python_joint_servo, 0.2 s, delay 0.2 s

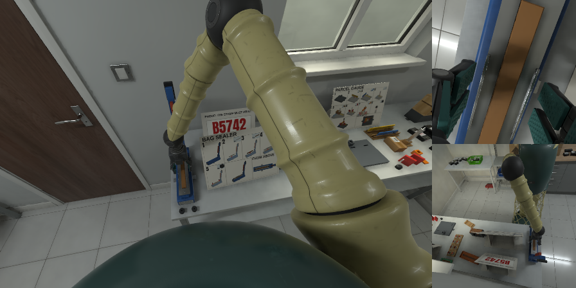R joints 118 -11 28 102 -50 -26 68, 632 103 101, -1 0 -100, 6 -100 0, 68. Torso joints 804. Base. Head -8 49. Camera 128 -10 849, 65 -9 -76, -13 -99 0
arm.servo_j([2.052, -0.201, 0.485, 1.783, -0.881, -0.446, 1.182])
arm.gripper.move(0.068)
torso.move(0.804)
base.move(0.000, 0.000, 0.000)
head.move(-0.132, 0.856)

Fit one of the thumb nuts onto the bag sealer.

arm.servo_j([2.161, -0.251, 0.497, 1.932, -0.877, -0.365, 1.291])
arm.gripper.move(0.064)
head.move(-0.134, 0.854)
